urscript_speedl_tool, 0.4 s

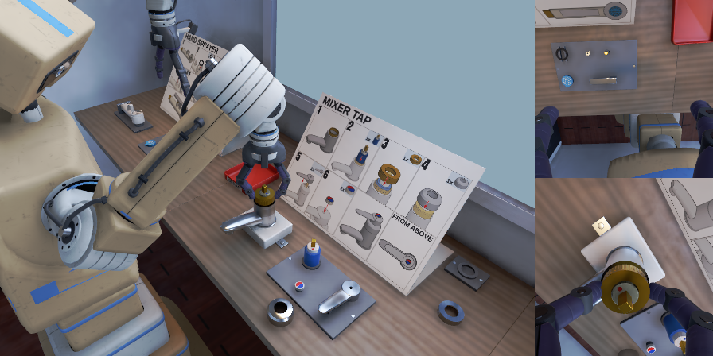R -6 563 661, 0 100 0, 100 0 5, 39, tips 0 -27 145, 0 28 146. L -248 407 929, 0 100 0, 64 0 -77, 126, tips 0 75 146, 0 -74 147. Base. Camera 677, 0 62 79, 100 0 0

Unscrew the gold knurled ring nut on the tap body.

speedl(in_tool([0.001, 0.001, -0.007, -0.01, 0.00, -0.37]), a=5) # right
rq_move(207) # right
set_thumb([0.000, 0.000, 0.000]) # right
set_index([0.000, 0.000, 0.000]) # right
speedl(in_tool([0.000, 0.000, 0.000, 0.00, 0.00, 0.00]), a=5) # left
rq_move(0) # left
set_thumb([0.000, 0.000, 0.000]) # left
set_index([0.000, 0.000, 0.000]) # left
set_base([0.000, 0.000, 0.000])
